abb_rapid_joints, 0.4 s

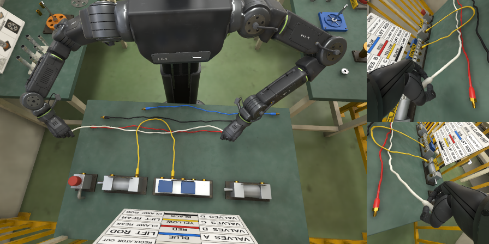R joints -44 44 41 96 93 -63 -81, 274 -516 133, 11 -10 -99, 73 69 1, 3, tips 15 28 90, 15 49 92, 5 38 53, -8 36 47, -18 35 43. L joints 16 72 -64 129 25 -33 14, 324 196 119, 13 7 -99, -55 84 -1, 4, tips 15 -28 90, 15 -50 91, 5 -38 53, -9 -36 47, -19 -36 43. Torso joints 891. Base. Camera 546 -10 950, -34 1 -94, 5 100 -1
T_ROB_R: MoveAbsJ [-44.3,44.2,40.9,95.8,93.2,-62.8,-81.2], vmax, fine, tool0;
T_ROB_R: g_MoveTo 3.0;
T_ROB_R: Set_thumb [15.1,27.9,89.8];
T_ROB_R: Set_index [15.1,49.3,92.2];
T_ROB_R: Set_middle [5.3,37.6,53.1];
T_ROB_R: Set_ring [-8.1,36.0,47.0];
T_ROB_R: Set_little [-18.2,34.7,42.5];
T_ROB_L: MoveAbsJ [15.5,72.0,-64.3,129.3,25.5,-32.5,13.6], vmax, fine, tool0;
T_ROB_L: g_MoveTo 3.5;
T_ROB_L: Set_thumb [15.4,-27.7,89.8];
T_ROB_L: Set_index [15.1,-49.8,91.2];
T_ROB_L: Set_middle [5.4,-37.9,52.7];
T_ROB_L: Set_ring [-8.9,-35.7,47.2];
T_ROB_L: Set_little [-18.5,-35.5,43.0];
Set_torso [890.5];
Set_base [0.0,0.0,0.0];

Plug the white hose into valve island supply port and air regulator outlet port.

T_ROB_R: MoveAbsJ [-33.2,49.8,26.6,88.7,96.0,-67.9,-96.7], vmax, fine, tool0;
T_ROB_R: g_MoveTo 0.0;
T_ROB_R: Set_thumb [15.6,35.5,86.7];
T_ROB_R: Set_index [16.2,41.7,88.1];
T_ROB_R: Set_middle [5.3,37.2,53.3];
T_ROB_R: Set_ring [-8.2,36.1,46.8];
T_ROB_R: Set_little [-17.8,34.4,42.8];
T_ROB_L: MoveAbsJ [33.6,59.1,-78.6,119.0,46.7,-33.2,-16.1], vmax, fine, tool0;
T_ROB_L: g_MoveTo 0.0;
T_ROB_L: Set_thumb [15.5,-34.3,86.9];
T_ROB_L: Set_index [16.2,-43.5,88.0];
T_ROB_L: Set_middle [5.4,-37.5,53.0];
T_ROB_L: Set_ring [-9.1,-35.9,47.1];
T_ROB_L: Set_little [-18.2,-35.5,43.0];
Set_base [0.0,-0.1,0.0];
